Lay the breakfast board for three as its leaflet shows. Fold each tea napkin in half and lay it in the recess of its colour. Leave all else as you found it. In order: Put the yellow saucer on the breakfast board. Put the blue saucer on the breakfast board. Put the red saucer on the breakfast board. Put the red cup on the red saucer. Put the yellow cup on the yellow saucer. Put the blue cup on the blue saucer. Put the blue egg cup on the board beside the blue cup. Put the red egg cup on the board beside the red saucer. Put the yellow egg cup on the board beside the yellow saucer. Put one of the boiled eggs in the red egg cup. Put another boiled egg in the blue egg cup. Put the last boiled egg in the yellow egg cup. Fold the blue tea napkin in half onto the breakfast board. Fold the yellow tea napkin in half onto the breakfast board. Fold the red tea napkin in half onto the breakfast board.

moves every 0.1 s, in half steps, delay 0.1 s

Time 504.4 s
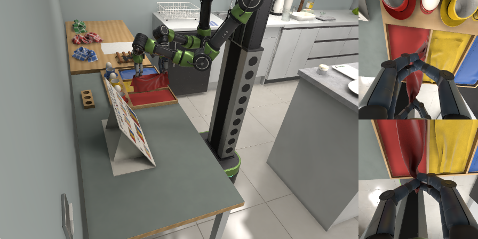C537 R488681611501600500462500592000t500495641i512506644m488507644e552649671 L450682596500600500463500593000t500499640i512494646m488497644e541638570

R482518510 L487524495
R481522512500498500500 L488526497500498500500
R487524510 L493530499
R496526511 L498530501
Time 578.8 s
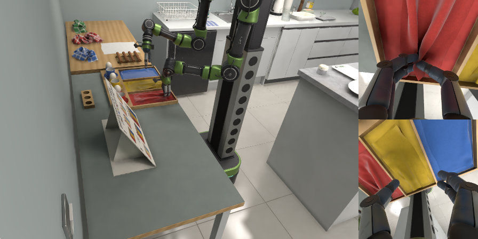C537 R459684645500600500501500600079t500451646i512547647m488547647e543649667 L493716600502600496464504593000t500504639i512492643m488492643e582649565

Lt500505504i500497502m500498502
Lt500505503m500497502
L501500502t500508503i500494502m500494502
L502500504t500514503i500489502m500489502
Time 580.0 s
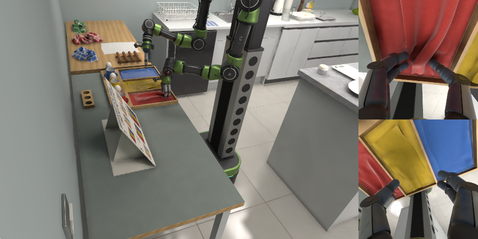C537 R459684645500600500501500600079t500451646i512547647m488547647e543649667 L493716603501600497464503593046t500534645i512471646m488471647e581649566

L499504507t500509501i500495500
L499504507t500509501i500494500m500495500
L501504506i500496500
L502504506t500505501i500498500
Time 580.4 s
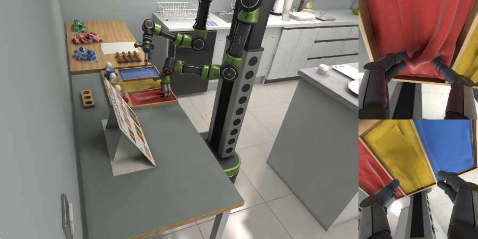C537 R459684645500600500501500600079t500451646i512547647m488547647e543649667 L492716604501600498464503593057t500541645i512466646m488468647e581649566

Lt500499500i500503500m500503500
Lt500490499i500507499m500508499
L503504501t500483497i500512498m500512498
Lt500482497i500512498m500512498
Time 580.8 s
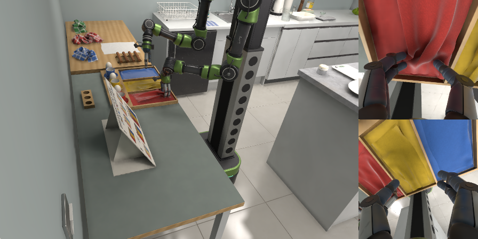C537 R459684645500600500501500600079t500451646i512547647m488547647e543649667 L492716604501600498464503593050t500538645i512469646m488471646e580649566

Lt500489499
Li500505500m500505500
Li500503501
Lt500501501i500501501m500501501
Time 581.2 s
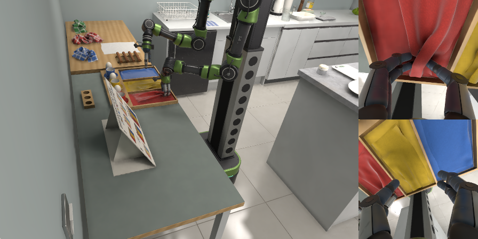C537 R459684645500600500501500600079t500451646i512547647m488547647e543649667 L492716604501600497464503593026t500524643i512480645m488481645e580649566

Lt500502501
Li500500501
Lt500502502m500500501
Lt500504502i500497501m500496501
L503502497i500495501m500494501
L505502496t500512501i500485500m500484500
L504502494t500504501i500495500m500494500
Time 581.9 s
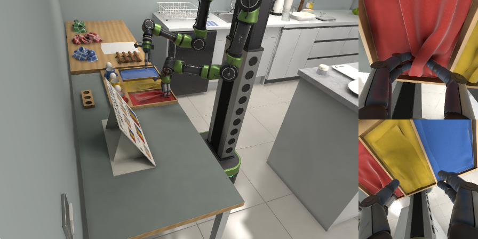C537 R459684645500600500501500600079t500451646i512547647m488547647e543649667 L492716604501600497464503593034t500526645i512474647m488475647e580649566

L505502496t500512501i500490500m500489500
L505502496t500508501i500497500m500497500
L507502495t500517500i500489500m500489500
L506502493t500510501i500497500m500497500
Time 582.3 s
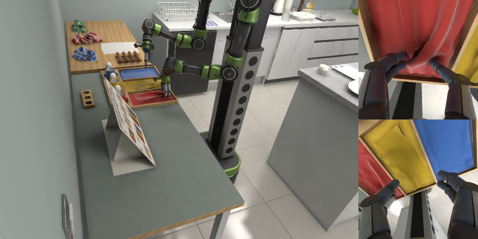C537 R459684645500600500501500600079t500451646i512547647m488547647e543649667 L493716603501600497464503593049t500534645i512467647m488467646e581649566

Lt500516500i500492500m500491500
L504504494t500512500
Lt500511499
L503502497t500505500
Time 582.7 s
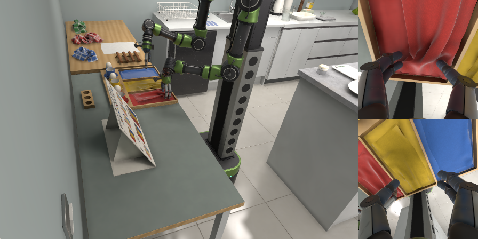C537 R459684645500600500501500600079t500451646i512547647m488547647e543649667 L493716602501600497464503593074t500550645i512459647m488459646e582649565

L504496500t500502500
L503490501t500499500
L503482503t500497500
L502474504i500501500m500502500
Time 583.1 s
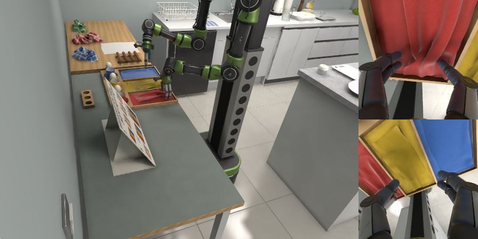C537 R459684645500600500501500600079t500451646i512547647m488547647e543649667 L493715603501600497464503593076t500551645i512458647m488458646e582649565

L502466506t500494501
L503462507t500494500i500504500m500504500
L502462506t500494500
L502466506t500495500
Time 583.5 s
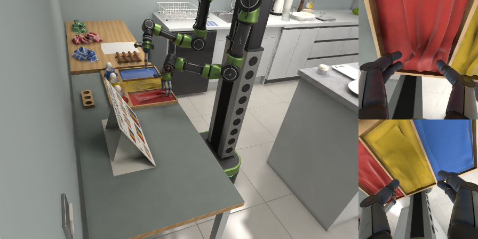C537 R459684645500600500501500600079t500451646i512547647m488547647e543649667 L493709604501600497464503593067t500544645i512461647m488461646e582649565

L502476504t500495500
Lt500496500i500503500m500503500
Li500501500m500501500
hold
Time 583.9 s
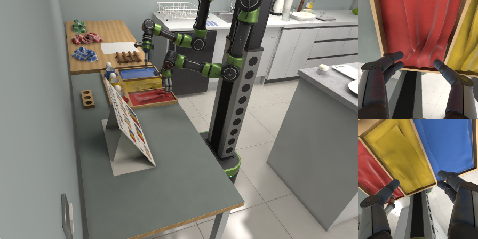C537 R459684645500600500501500600079t500451646i512547647m488547647e543649667 L493706604501600497464504593060t500539645i512463647m488462646e582649565

Li500499500m500499500
hold
L503500497497500499500i500501500m500501500
L503502492495500498500t500494499i500505499m500505499
L501506487492500497500t500497500i500503500m500502500
L500508485489500496500t500495500i500505500m500505500
L500510485489500496500t500496501i500505501m500504501
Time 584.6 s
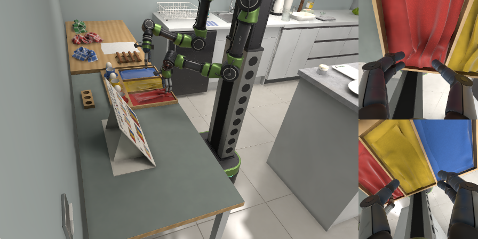C537 R459684645500600500501500600079t500451646i512547647m488547647e543649667 L493707603503600494464507593053t500536645i512466646m488465646e581649566

L501510487489500496500t500495500i500505500m500505500
L502510488488500497500t500489500i500511500m500510500
L500510489487500495500t500495499i500504499m500504499
L501512491487500495500t500499500i500502500m500502500
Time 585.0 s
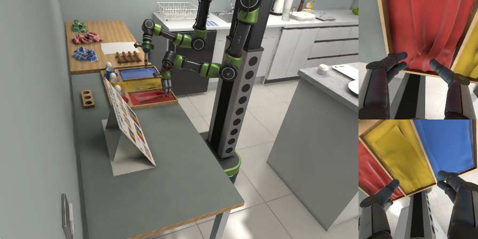C537 R459684645500600500501500600079t500451646i512547647m488547647e543649667 L493709600505599487465514593037t500528645i512474647m488473646e579649566

L501512491489500496500t500496500i500505500m500504500
L503514492492500497500t500496500i500505500
L502514495t500496500i500505500
L503516497t500496500i500503500m500504500
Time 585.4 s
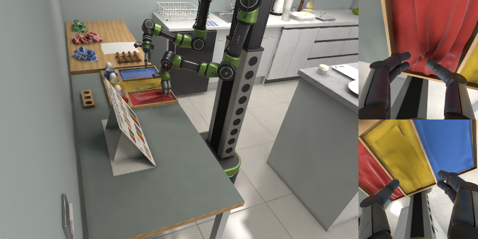C537 R459684645500600500501500600079t500451646i512547647m488547647e543649667 L493711599508598482465520592030t500524645i512478647m488476646e577649567

L503518497t500498500m500502500
L503516497t500489497i500509498m500509498
L504516498t500499500i500501500m500501500
L504514498t500493498i500506498m500506499
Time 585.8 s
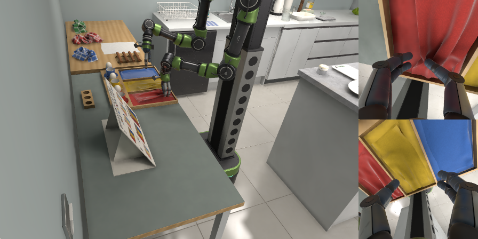C537 R459684645500600500501500600079t500451646i512547647m488547647e543649667 L493714598508598481465520591018t500517644i512483646m488482646e577649567

L502510499t500503502i500497501m500498501
L502506499m500499501
L503502497
L505502491t500504501
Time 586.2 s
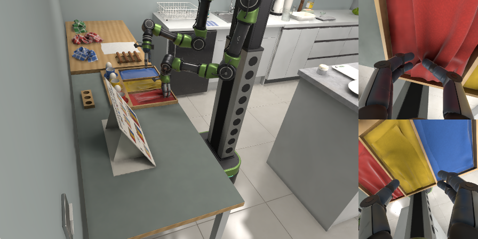C537 R459684645500600500501500600079t500451646i512547647m488547647e543649667 L493715598508598481465520591018t500517644i512482646m488482646e577649567

L506502489t500505501
L508502483
L509502481t500504501
L510504478
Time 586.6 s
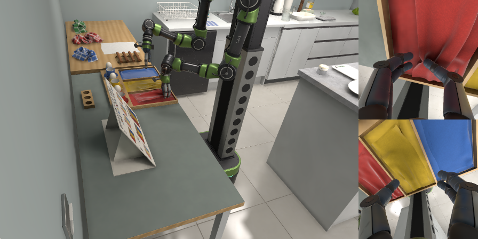C537 R459684645500600500501500600079t500451646i512547647m488547647e543649667 L494715597508598482465520592022t500520645i512482647m488481647e578649566

L512504477t500502501
L515504478
L515504478
L512504482t500501502
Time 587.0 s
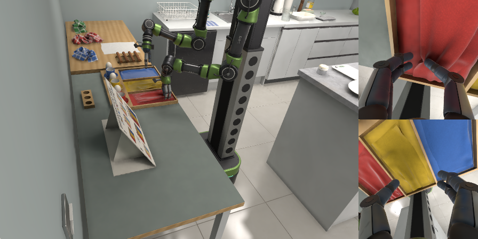C537 R459684645500600500501500600079t500451646i512547647m488547647e543649667 L495715594508598482465520592023t500521645i512481647m488481647e580649566

L510504483
L508502488
L507496491
L506488493t500503500i500498500m500498500
